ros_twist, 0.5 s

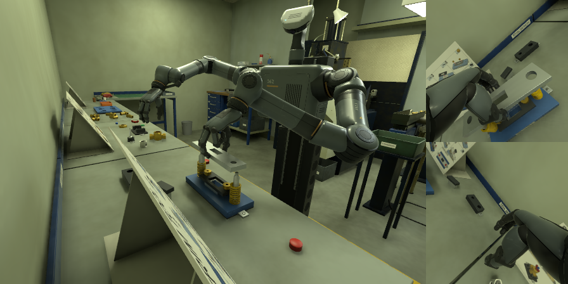R 564 -387 1037, 2 0 -100, 96 27 2, 62, tips 16 7 124, 27 86 125, 6 86 125, -13 40 67. L 575 43 1006, 0 0 -100, -98 22 0, 48, tips 17 -15 123, 27 -79 125, 6 -80 125, -14 -43 56. Base. Camera 998 480 1232, -65 -69 -31, -73 68 2

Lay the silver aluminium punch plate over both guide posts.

right_twist: {linear: {x: 0.000, y: 0.000, z: 0.000}, angular: {x: 0.00, y: 0.00, z: 0.00}}
right_gripper: {position: 0.062}
right_thumb: {thumb_x: 0.000, thumb_y: 0.000, thumb_z: 0.000}
right_index: {index_x: 0.000, index_y: 0.000, index_z: 0.000}
right_middle: {middle_x: 0.000, middle_y: 0.000, middle_z: 0.000}
right_ring: {ring_x: 0.000, ring_y: 0.000, ring_z: 0.000}
left_twist: {linear: {x: 0.000, y: 0.015, z: -0.008}, angular: {x: 0.00, y: -0.01, z: 0.08}}
left_gripper: {position: 0.033}
left_thumb: {thumb_x: 0.000, thumb_y: 0.000, thumb_z: 0.000}
left_index: {index_x: 0.000, index_y: 0.000, index_z: 0.000}
left_middle: {middle_x: 0.000, middle_y: 0.000, middle_z: 0.000}
left_ring: {ring_x: 0.000, ring_y: 0.000, ring_z: 0.000}
cmd_vel: {linear: {x: 0.000, y: 0.000}, angular: {z: 0.000}}
